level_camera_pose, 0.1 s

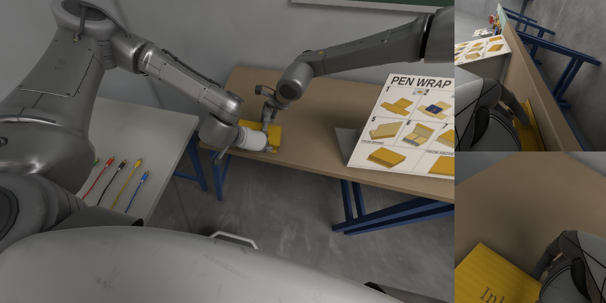R 138 479 445, -22 93 -30, 15 33 93, 27, tips 14 18 124, 18 75 121, 7 47 80, -11 43 71. L 104 494 362, 15 82 55, -98 4 21, 35, tips 14 -15 126, 17 -86 128, 7 -47 81, -11 -44 72. Base. Camera 510, 0 83 56, 100 0 0
R535620361478593470515533593027t500500500i500500500m500500500r500500500 L526623340515582555402504521035t500500500i500500500m500500500r500500500 B500500500

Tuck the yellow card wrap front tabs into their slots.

R535620362478593470515534593022t501502498i501495499 L526622338515582555402504521037i498499500m501500500
